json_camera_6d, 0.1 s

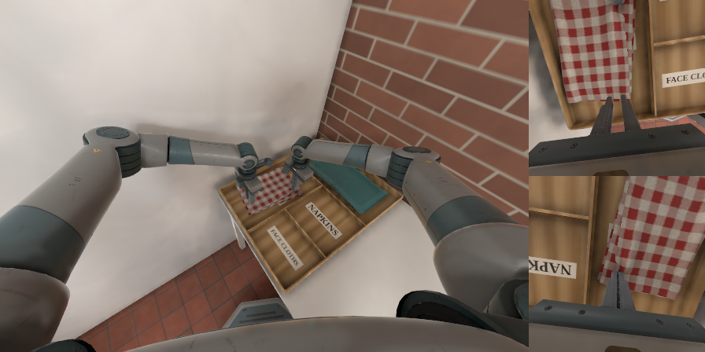R 146 56 924, 0 63 77, -55 -65 53, 2. L -61 98 826, 0 63 78, 55 65 -53, 20. Base. Head -7 51. Camera 1579, 0 -63 -78
{"right": {"position": [0.146, 0.056, 0.924], "rotation": [-0.832, 0.429, -0.351, -0.555, -0.645, 0.526], "gripper": 0.002}, "left": {"position": [-0.061, 0.098, 0.826], "rotation": [0.833, -0.430, 0.349, 0.553, 0.646, -0.526], "gripper": 0.020}, "base": [0.000, 0.000, 0.000], "head": [-0.114, 0.884]}

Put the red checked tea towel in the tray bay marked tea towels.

{"right": {"position": [0.145, 0.054, 0.923], "rotation": [-0.832, 0.430, -0.351, -0.555, -0.651, 0.518], "gripper": 0.000}, "left": {"position": [-0.061, 0.098, 0.826], "rotation": [0.833, -0.430, 0.348, 0.553, 0.646, -0.526], "gripper": 0.020}, "base": [0.000, 0.000, 0.000], "head": [-0.114, 0.884]}
